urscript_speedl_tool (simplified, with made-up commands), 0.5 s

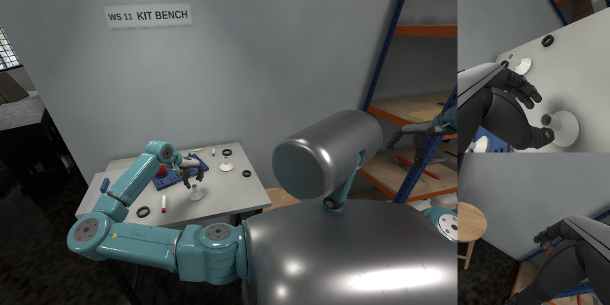R 570 393 573, 0 100 0, -7 0 100, 96, tips 15 -12 123, 21 106 124, 4 106 125. L -163 534 634, 0 100 0, -59 0 -81, 41, tips 15 -19 124, 24 -75 126, 7 -75 125. Base. Camera 616, -2 53 85, 100 4 0

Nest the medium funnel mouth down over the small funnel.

right: speedl(in_tool([0.000, 0.000, 0.000, 0.00, 0.00, 0.00]), a=5)
right: rq_move(0)
right: set_thumb([0.000, 0.000, 0.000])
right: set_index([0.000, 0.000, 0.000])
right: set_middle([0.000, 0.000, 0.000])
left: speedl(in_tool([-0.001, 0.002, 0.033, 0.00, 0.00, 0.00]), a=5)
left: rq_move(145)
left: set_thumb([0.000, 0.000, 0.000])
left: set_index([0.000, 0.000, 0.000])
left: set_middle([0.000, 0.000, 0.000])
set_base([0.000, 0.000, 0.000])
